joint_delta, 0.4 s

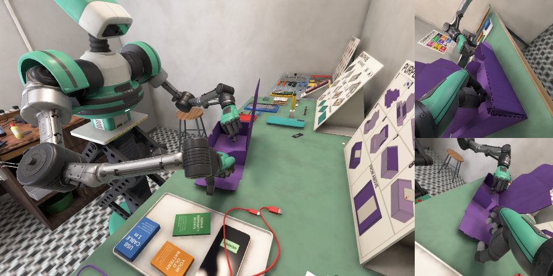R joints 58 40 -41 73 98 -86 -73, 545 -190 19, 0 14 -99, -3 99 14, 30, tips 16 16 107, 16 78 107, 7 44 74, -10 40 66, -21 39 60. L joints 34 25 -24 102 64 -69 -60, 536 63 16, 38 -16 -91, -8 98 -20, 0, tips 7 -47 122, 18 -41 122, 6 -44 74, -10 -41 66, -22 -39 59. Torso joints 230. Base. Camera 696 -570 395, -35 80 -49, 93 36 -8

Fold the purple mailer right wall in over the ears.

R496467475537452537538500t500500500i500499500m500500500l500500500 L496496494482498505489500t508505502i499491503m500501499r500500499l500500500 T499 B500500499
